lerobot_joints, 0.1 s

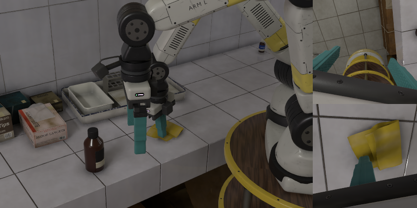R joints -25 38 -16 117 -10 35 51, 506 -92 23, -8 -13 -99, -49 -86 15, 0. L joints 6 9 -14 99 -7 69 3, 500 344 292, 0 0 -100, 35 -94 0, 110. Camera 313 1186 841, 14 -87 -48, -98 -17 2
{"right_j1.pos": -25.1, "right_j2.pos": 37.7, "right_j3.pos": -15.7, "right_j4.pos": 117.1, "right_j5.pos": -10.3, "right_j6.pos": 34.6, "right_j7.pos": 51.0, "right_grip.pos": 0, "left_j1.pos": 6.4, "left_j2.pos": 8.8, "left_j3.pos": -13.9, "left_j4.pos": 99.4, "left_j5.pos": -6.9, "left_j6.pos": 69.0, "left_j7.pos": 2.5, "left_grip.pos": 100}

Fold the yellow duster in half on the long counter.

{"right_j1.pos": -25.2, "right_j2.pos": 38.6, "right_j3.pos": -16.0, "right_j4.pos": 117.0, "right_j5.pos": -10.5, "right_j6.pos": 34.0, "right_j7.pos": 51.3, "right_grip.pos": 0, "left_j1.pos": 6.4, "left_j2.pos": 8.8, "left_j3.pos": -13.9, "left_j4.pos": 99.4, "left_j5.pos": -6.9, "left_j6.pos": 69.0, "left_j7.pos": 2.5, "left_grip.pos": 100}
